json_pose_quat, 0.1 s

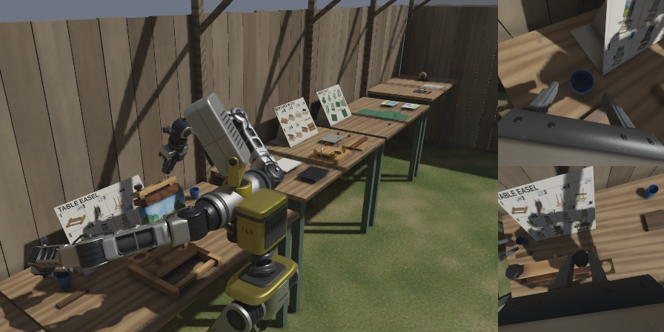R 403 -13 405, 46 0 -89, 0 -100 0, 28. L 562 423 93, 46 -45 -77, -70 -71 0, 82. Base. Camera -760 1025 1036, 55 -75 -38, -81 -59 0
{"right": {"position": [0.403, -0.013, 0.405], "rotation": [0.000, 0.972, 0.002, 0.236], "gripper": 0.028}, "left": {"position": [0.562, 0.423, 0.093], "rotation": [0.129, 0.869, -0.358, 0.317], "gripper": 0.082}, "base": [0.000, 0.000, 0.000]}

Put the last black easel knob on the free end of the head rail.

{"right": {"position": [0.403, -0.013, 0.402], "gripper": 0.001}}
